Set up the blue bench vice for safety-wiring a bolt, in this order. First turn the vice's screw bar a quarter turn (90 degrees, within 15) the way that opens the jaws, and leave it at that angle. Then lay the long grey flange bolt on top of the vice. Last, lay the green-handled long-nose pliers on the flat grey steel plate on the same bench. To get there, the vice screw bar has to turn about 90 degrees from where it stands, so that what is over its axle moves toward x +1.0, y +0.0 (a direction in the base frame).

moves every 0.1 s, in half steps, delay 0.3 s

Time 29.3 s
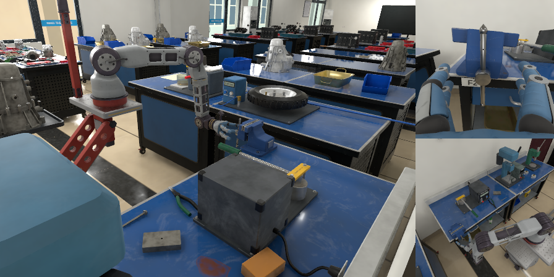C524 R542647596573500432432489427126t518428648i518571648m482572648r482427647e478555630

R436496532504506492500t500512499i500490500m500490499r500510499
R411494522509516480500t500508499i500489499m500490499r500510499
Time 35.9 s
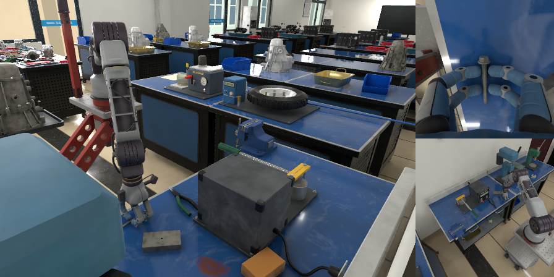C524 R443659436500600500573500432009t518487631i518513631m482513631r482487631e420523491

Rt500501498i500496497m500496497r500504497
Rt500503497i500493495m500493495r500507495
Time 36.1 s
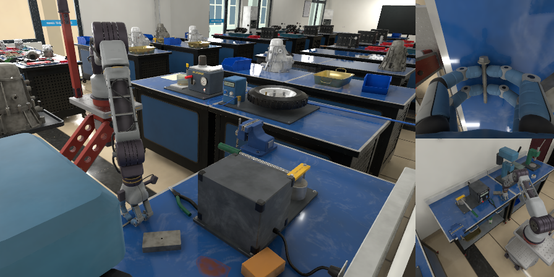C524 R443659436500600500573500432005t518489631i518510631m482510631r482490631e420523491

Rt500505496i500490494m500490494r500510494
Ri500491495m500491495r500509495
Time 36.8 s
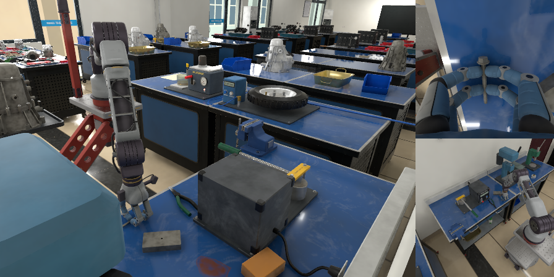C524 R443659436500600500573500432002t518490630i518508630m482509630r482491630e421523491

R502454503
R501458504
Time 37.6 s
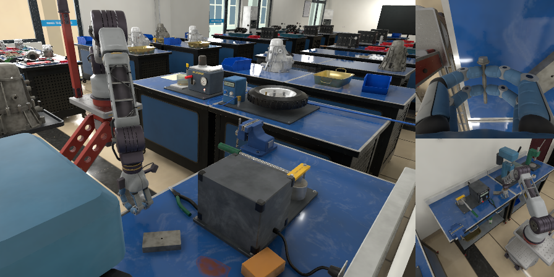C524 R444649436500600500573500432002t518490630i518508630m482509630r482491630e420515494

R539490536501500502500
R562482563504500502500
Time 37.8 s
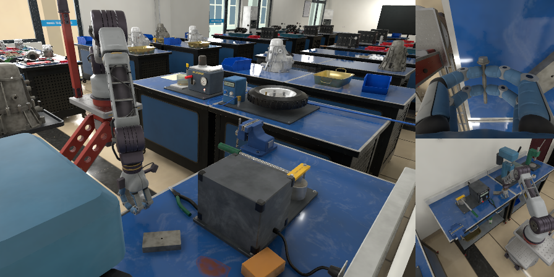C524 R444649436500600500573500432002t518490630i518508630m482509630r482491630e420515494

R576474577505500503500
R588466591504500505500
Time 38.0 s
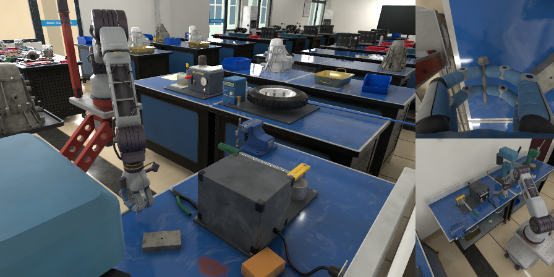C524 R446648438500600500573500432002t518490630i518508630m482509630r482491630e420514494

R591462599504500505500
R591460602505500503500
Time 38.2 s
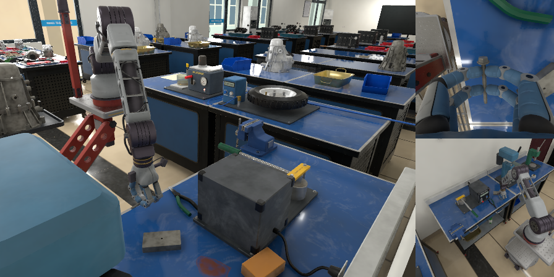C524 R452646445499600502573502432002t518490630i518508630m482509630r482491630e424512497

R591462599505500503500
R590468597504498505500
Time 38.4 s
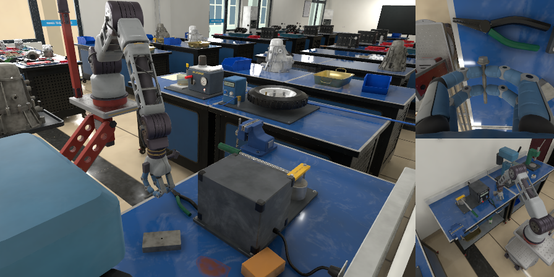C524 R461643455497600502573504432002t518490630i518508630m482509630r482491630e430508503

R589472600
R588470599
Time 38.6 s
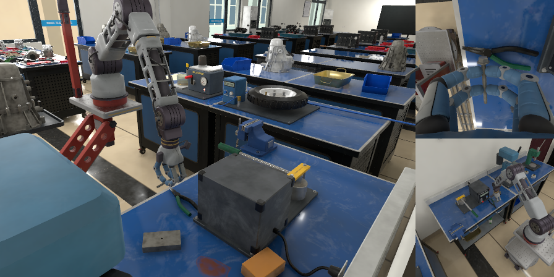C524 R470639465496600504573506432002t518490630i518508630m482509630r482491630e436503509

R588468599501500502500
R589468600
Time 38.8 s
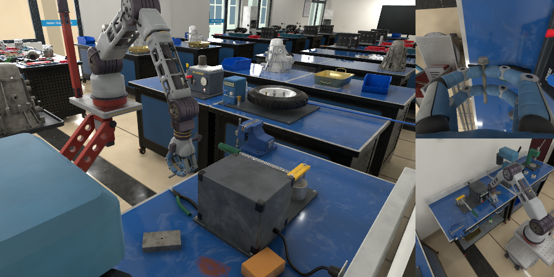C524 R479636475494600505573508432002t518490630i518508630m482509630r482491630e442501515

R590468605
R589466606
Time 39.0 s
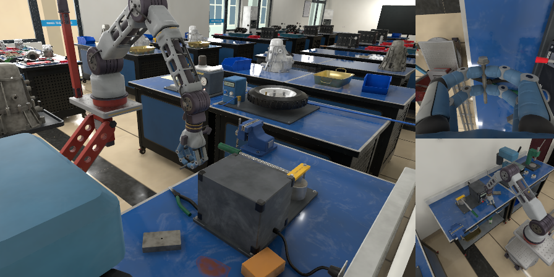C524 R488632486493600505573508432002t518490630i518508630m482509630r482491630e447498522

R587466604
R585468601
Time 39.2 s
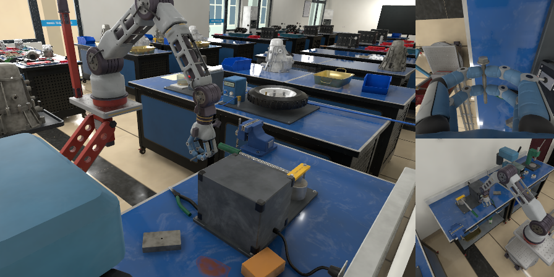C524 R497629496493600505573509433002t518490630i518508630m482509630r482491630e451496529

R585470601500498500500
R585470604
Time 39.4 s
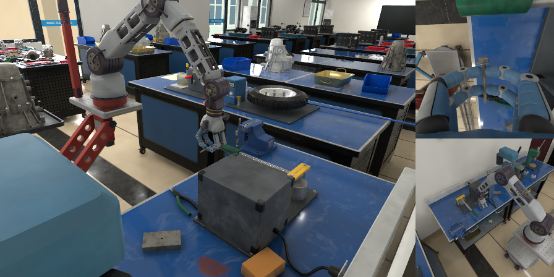C524 R506626507493600505573509433002t518490630i518508630m482509630r482491630e455494537

R584472607499500498500
R582472606
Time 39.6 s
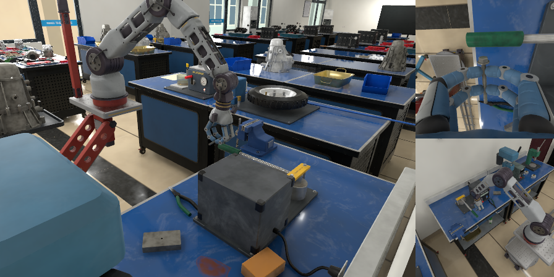C524 R514622517493600505573509433002t518490630i518508630m482509630r482491630e458494543

R582474606499500496500
R582478606499500496500
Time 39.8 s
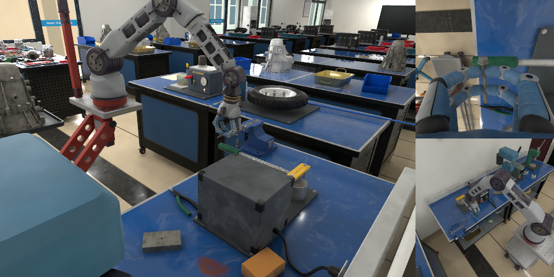C524 R523619528492600504574508433002t518490630i518508630m482509630r482491630e462494550

R583484608499500496500
R583494608498500494500
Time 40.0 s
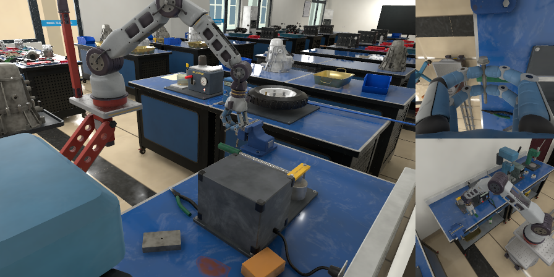C524 R531617539493600504574508433002t518490630i518508630m482509630r482491630e465494557

R581504609498500494500
R580510610498502494500
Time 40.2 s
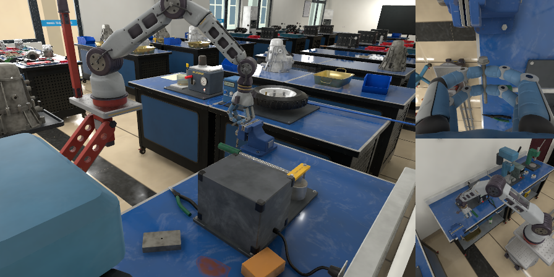C524 R539615550494600503574506433002t518490630i518508630m482509630r482491630e468495564

R575520604498502494500
R552542576498500494500
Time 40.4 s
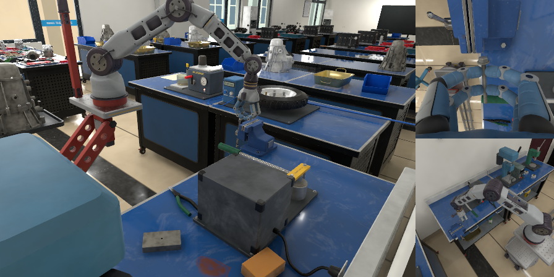C524 R548614561496600502574504433002t518490630i518508630m482509630r482491630e471499570

R531564542
R511560514
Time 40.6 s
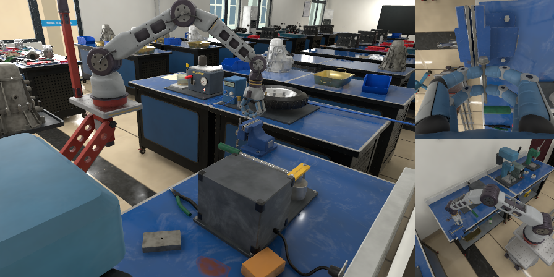C524 R556615572498600501573502432002t518490630i518508630m482509630r482491630e475503576

R504542502
R499518498
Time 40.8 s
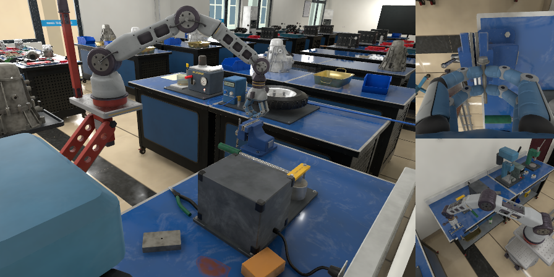C524 R560620579499600500574501432002t518490630i518508630m482509630r482491630e478509581

hold
R500500500
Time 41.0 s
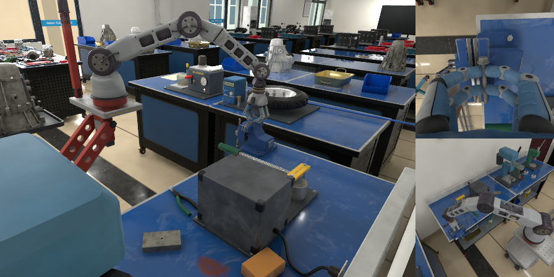C524 R562626580500600500574500432002t518490630i518508630m482509630r482491630e480514582

hold
R500500500
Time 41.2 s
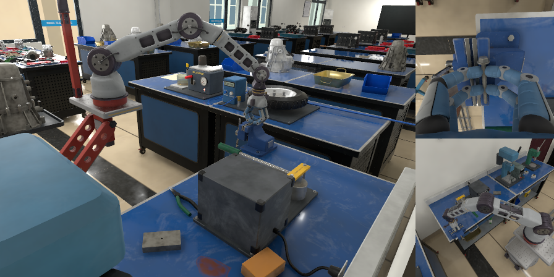C524 R561628580500600500574500432002t518490630i518508630m482509630r482491630e481516582

Rt500502499i500496498m500495498r500505498
Rt500501500i500499500m500499500r500501500
Rt500499500i500501500m500501500r500499500
